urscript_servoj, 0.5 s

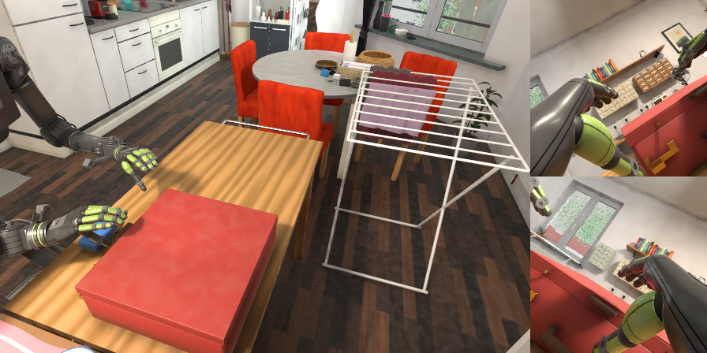R joints 17 59 -70 117 -74 -62 120, 448 -211 128, 85 11 -52, 51 5 86, 96, tips 15 -12 123, 21 102 125, 4 104 125, -13 101 123, -28 101 104. L joints 4 17 -29 101 -64 15 82, 480 -14 141, 61 -63 -48, -33 34 -88, 96, tips 15 12 123, 21 -105 124, 4 -106 126, -13 -107 122, -27 -101 104. Torso joints 457. Base. Camera 782 -808 724, 6 81 -59, 100 -6 3
servoj([0.2911, 1.0304, -1.2272, 2.0462, -1.2936, -1.0737, 2.0919]) # right
rq_move(0) # right
set_thumb([0.015, -0.012, 0.123]) # right
set_index([0.021, 0.102, 0.125]) # right
set_middle([0.004, 0.104, 0.125]) # right
set_ring([-0.013, 0.101, 0.123]) # right
set_little([-0.028, 0.101, 0.104]) # right
servoj([0.0742, 0.2887, -0.5022, 1.7586, -1.1113, 0.2655, 1.4342]) # left
rq_move(0) # left
set_thumb([0.015, 0.012, 0.123]) # left
set_index([0.021, -0.105, 0.124]) # left
set_middle([0.004, -0.106, 0.126]) # left
set_ring([-0.013, -0.107, 0.122]) # left
set_little([-0.027, -0.101, 0.104]) # left
set_torso([0.457])
set_base([0.000, 0.000, 0.0000])

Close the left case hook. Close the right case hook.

servoj([0.1794, 1.2234, -1.2185, 2.0278, -1.4476, -1.1705, 2.3551]) # right
set_thumb([0.015, -0.013, 0.122]) # right
set_index([0.021, 0.106, 0.124]) # right
set_middle([0.004, 0.107, 0.125]) # right
set_ring([-0.013, 0.107, 0.122]) # right
set_little([-0.028, 0.104, 0.103]) # right
servoj([0.0935, 0.1549, -0.4459, 1.5965, -1.0744, 0.3872, 1.2937]) # left
set_index([0.021, -0.106, 0.125]) # left
set_ring([-0.012, -0.107, 0.122]) # left
set_little([-0.028, -0.104, 0.102]) # left
set_base([0.000, 0.000, -0.0004])
